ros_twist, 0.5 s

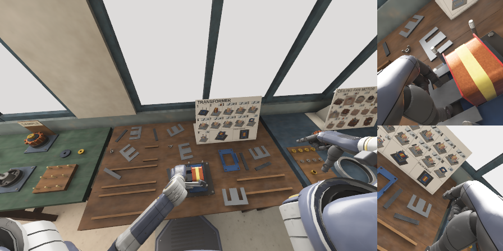R 284 -485 1118, 0 0 -100, 100 8 0, 72, tips 15 -12 123, 15 105 124, 6 43 74, -10 40 66, -21 39 60. L 340 -11 840, 1 -10 -100, -100 2 -1, 20, tips 15 -23 124, 15 -71 125, 7 -45 63, -10 -43 56, -22 -42 50. Base. Camera 109 -10 1540, 65 -7 -76, -10 -99 0

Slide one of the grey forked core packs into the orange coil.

right_twist: {linear: {x: 0.000, y: 0.000, z: 0.000}, angular: {x: 0.00, y: 0.00, z: 0.00}}
right_gripper: {position: 0.071}
right_thumb: {thumb_x: 0.000, thumb_y: 0.000, thumb_z: 0.000}
right_index: {index_x: 0.000, index_y: 0.000, index_z: 0.000}
right_middle: {middle_x: 0.000, middle_y: 0.000, middle_z: 0.000}
right_ring: {ring_x: 0.000, ring_y: 0.000, ring_z: 0.000}
right_little: {little_x: 0.000, little_y: 0.000, little_z: 0.000}
left_twist: {linear: {x: 0.000, y: -0.025, z: 0.001}, angular: {x: 0.00, y: 0.00, z: 0.00}}
left_gripper: {position: 0.005}
left_thumb: {thumb_x: 0.000, thumb_y: 0.000, thumb_z: 0.000}
left_index: {index_x: 0.000, index_y: 0.000, index_z: 0.000}
left_middle: {middle_x: 0.000, middle_y: 0.000, middle_z: 0.000}
left_ring: {ring_x: 0.000, ring_y: 0.000, ring_z: 0.000}
left_little: {little_x: 0.000, little_y: 0.000, little_z: 0.000}
cmd_vel: {linear: {x: 0.000, y: 0.000}, angular: {z: 0.000}}
